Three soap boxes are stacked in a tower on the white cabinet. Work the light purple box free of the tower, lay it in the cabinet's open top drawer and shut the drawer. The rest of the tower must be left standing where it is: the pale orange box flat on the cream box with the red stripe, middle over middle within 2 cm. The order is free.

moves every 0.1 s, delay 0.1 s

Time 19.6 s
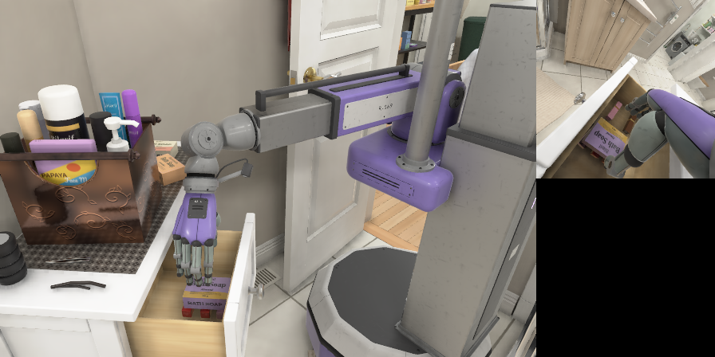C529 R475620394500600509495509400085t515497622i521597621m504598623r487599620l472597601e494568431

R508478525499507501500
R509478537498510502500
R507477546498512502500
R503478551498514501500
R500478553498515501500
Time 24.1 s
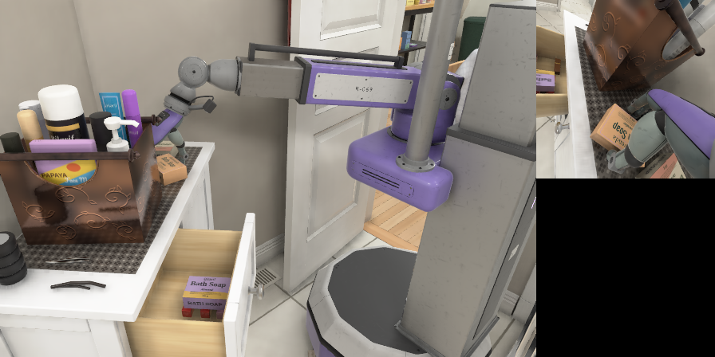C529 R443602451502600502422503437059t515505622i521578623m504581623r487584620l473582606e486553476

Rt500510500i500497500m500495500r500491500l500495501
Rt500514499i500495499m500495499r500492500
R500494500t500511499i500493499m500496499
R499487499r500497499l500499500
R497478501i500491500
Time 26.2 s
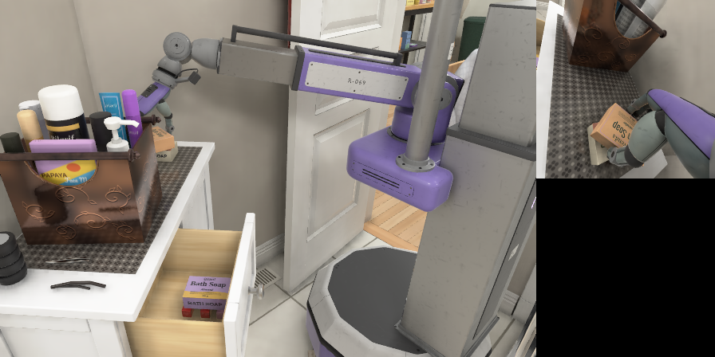C529 R432593477503600502424504435055t516509623i521579623m504579623r488579620l473577607e474546498

Rt500499500i500501500m500501500r500501500l500501500
R501499500
Rt499499500i500501500m500501500r500502500
Ri500501500m500501500r500502500l500502500
Rt500495499i500505500m500505500r500505500l500505499
Rt500495499i500508500m500509500r500510500l500509498
Rt499494499i500510499m500511500r500512500l501509498
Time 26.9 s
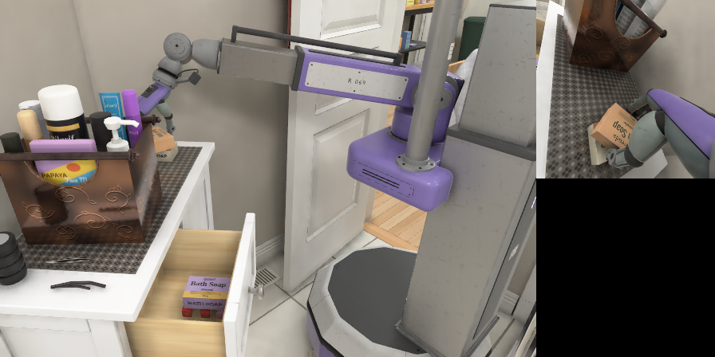C529 R432594477503600502424503435062t516506623i521583623m504582623r487582620l473580607e474546498

Ri500509499m500510500r500510500l500511496
hold
R501498501l499506498
R501493501l499502499
R501485500
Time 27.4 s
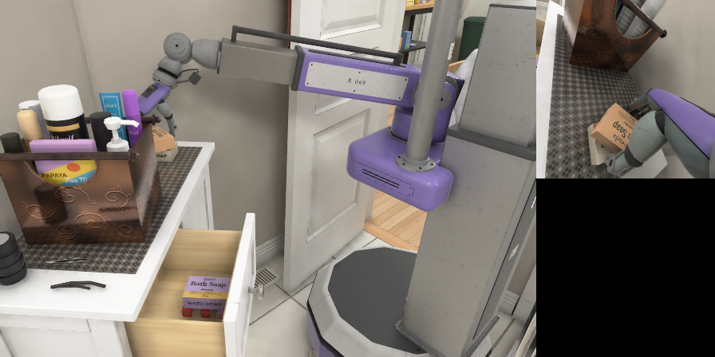C529 R432593477503600502424503435080t515500622i521594622m504595623r487595620l473594602e474546498

R502481497
R505482493501501499500
R513486484501503498500
R523488473502504497500l500499500
R534492465503505497500
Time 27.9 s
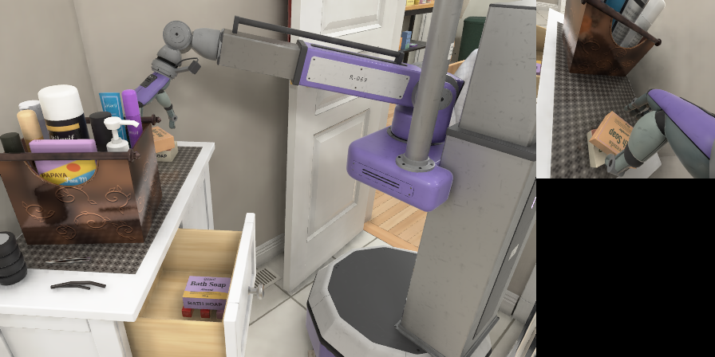C529 R434586474504600503423505436080t515500622i521594622m504595623r487595620l472595602e476540495

R542496463503506496500l500499501
R547499463502507496500
R548502465502507496500
R549506466503507496500l500501500
R548508466503506495500
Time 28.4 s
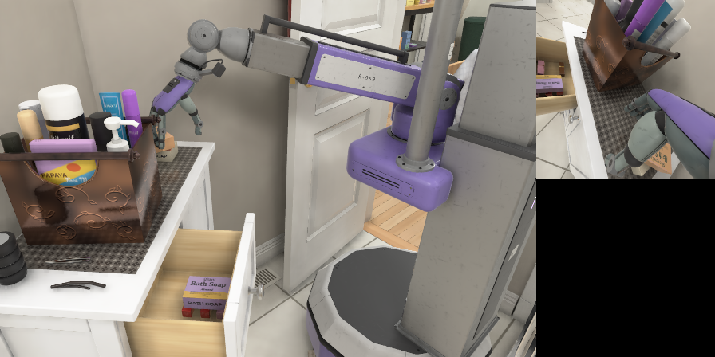C529 R454585456510599507417512445080t515500622i521595622m504595623r487595620l472593603e494538477

R547510466503507495500
R546511466502507494500
R547513465502507494500
R546514465503507494500
R546514465503507494500
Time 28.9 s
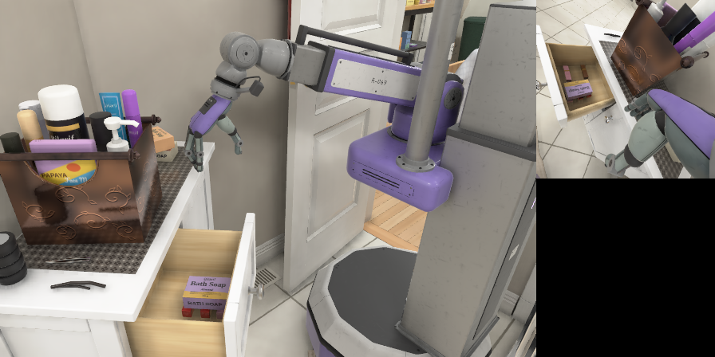C529 R478590439520598510413522457080t515500622i521595622m504595623r487595620l472594602e514541459

R545515466503506494500
R545516467502506495500
R545517467502506495500
R545520469502507495500
R543523469502507495500
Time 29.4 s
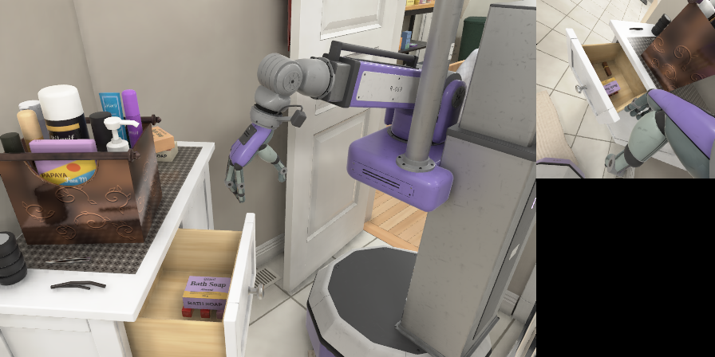C529 R502599421529595512411532469080t515500622i521595622m504595623r487595620l472594602e531547442

R538528470501507495500
R532536471500507495500
R521542475499506495500
R508544480499505496500
R499538487499504497500
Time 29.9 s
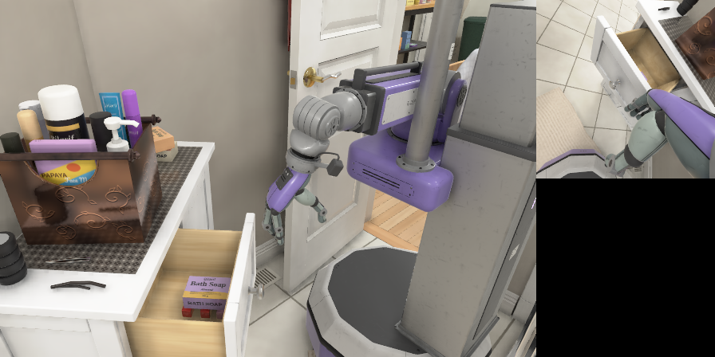C529 R520615406538592511410540481080t515500622i521595622m504595623r487595620l472594602e542560429

R496528494
R497516499499501499500
hold
R500501501
R500499501
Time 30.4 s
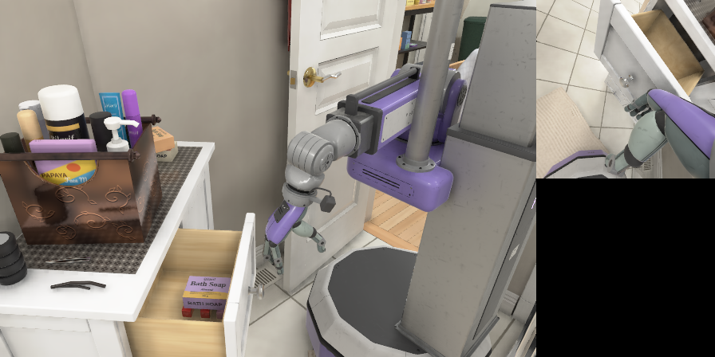C529 R519628402542590508411543484080t515500622i521595622m504595623r487595620l472594602e539570425

hold
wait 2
R494500501499500503500
R488501502498500505500
R485502502498500507500
R483503502498500508500
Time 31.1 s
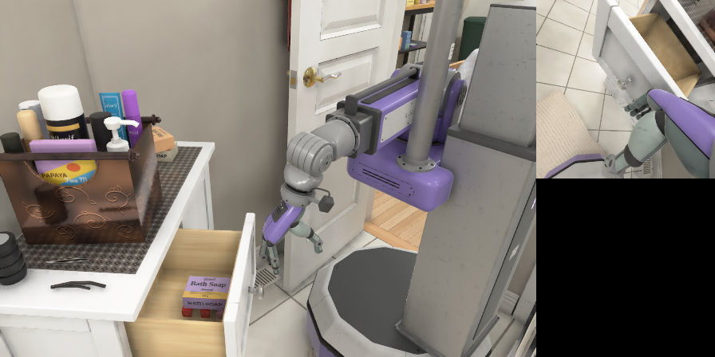C529 R517628402539592507410540483080t515500622i521595622m504595623r487595620l472594602e539571426

R480504503498500510500
R476506504498500512500
R470508504497501515500
R466509504496501517500m499506499
R463509504496500519500
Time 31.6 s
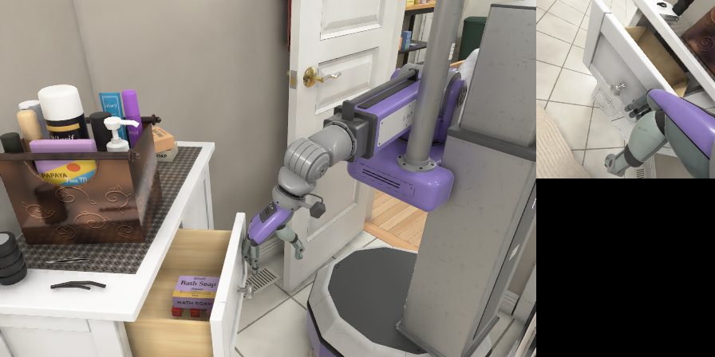C529 R506631403521598504404521482078t515500622i521595622m505591624r487595620l472594602e538575428

R462509504497500519500m499507498
R461509503496501519500m499507498
R461508503496501519500m499508498
R462507504496500519500m499508498
R465507503497500518500
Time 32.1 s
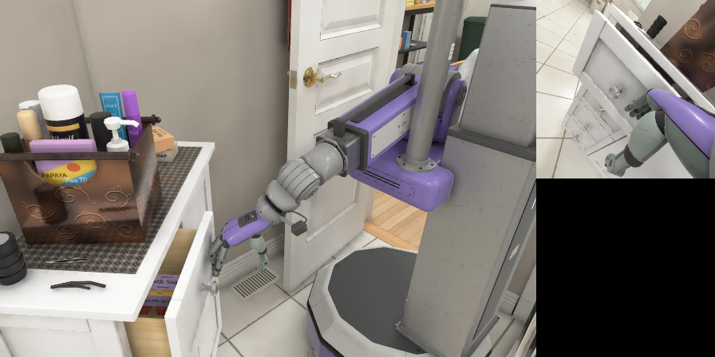C529 R486637404489599498402489482079t515500622i521595622m504593623r487595620l472594602e536586431

R470506503497500515500m499506499
R475504502497500512500r500503499l500502499
R481503502498500507500
R485501501499500504500r500505499
R487500502m500505500r500506499l500502499
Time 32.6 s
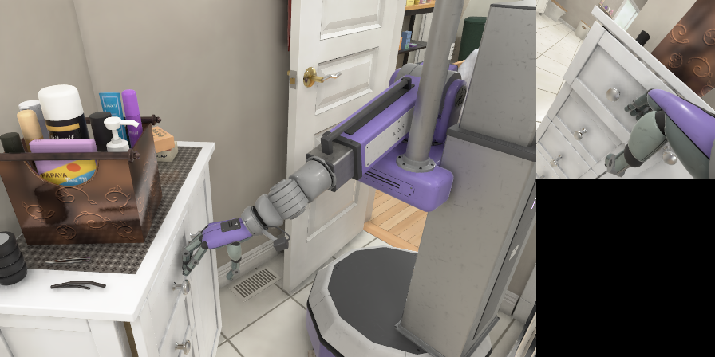C529 R471639405466594493408466483080t515500622i521595622m503595622r488592620l472594602e531595433

R489500502500500501500l500502499
R493500501r500507499
Rm500505501l499502499
R497500501r499509498
Rr499510498l499503499
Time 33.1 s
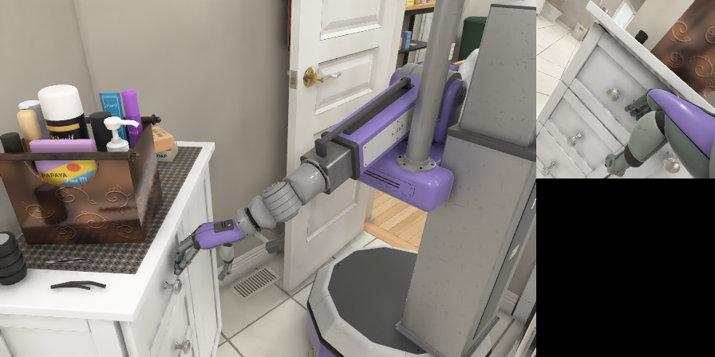C529 R467640405464593493408464484080t515500622i521595622m504595623r488592620l472594602e528596432

Rm500506500r499511498l499504498
R502500501500499498500
R509499500501499496500m500507499r499512498
R521498498501499492500r499512498
R533496496502500489500m500499500l500499500
R539493495502500487500m500495500r500497500l501498501
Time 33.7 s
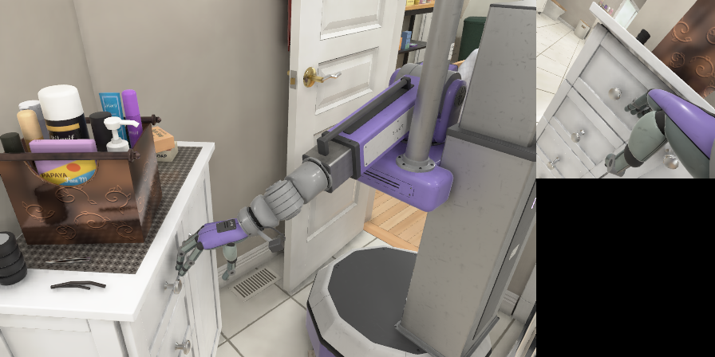C529 R471640404469595494407468483083t515500622i521595622m504600623r487602618l471597601e530595432

R539492495502499486500r501493501
R533493496502499488500r501493501l500499501
R524494496502500491500r500496501
R514496498
R506498499
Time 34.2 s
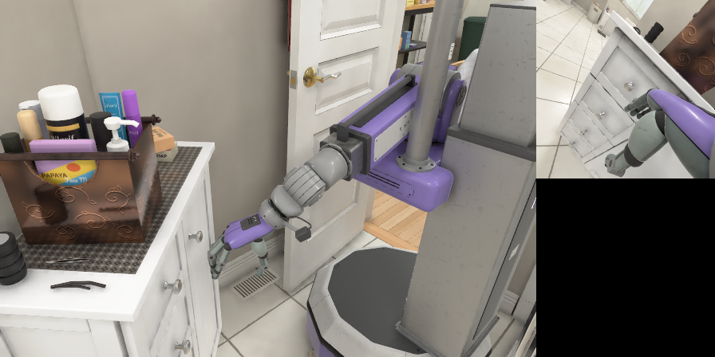C529 R488637402487599497402487482080t515500622i521595622m504596623r488597619l472595602e539586430

hold
R501499501500500499500
hold
hold
hold
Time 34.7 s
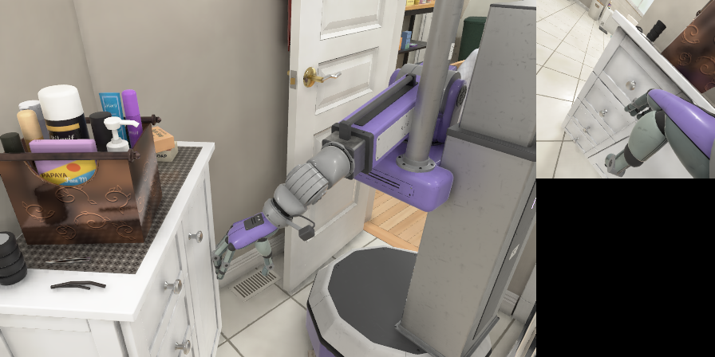C529 R490637402490599498402489482080t515500622i521595622m504596623r487596619l472595602e539585429

hold
hold
R499500501
hold
R500499501
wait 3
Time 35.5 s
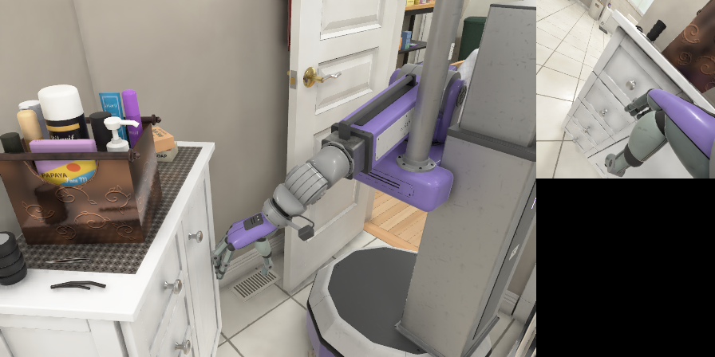C529 R490637402490599498402489482080t515500622i521595622m504596623r487596619l472595602e539585430

hold
hold
hold
hold
hold
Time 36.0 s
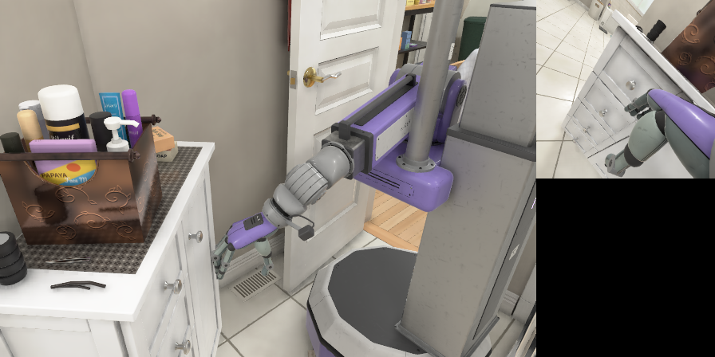C529 R490637402490599498402489482080t515500622i521595622m504596623r487596619l472595602e539585430

done
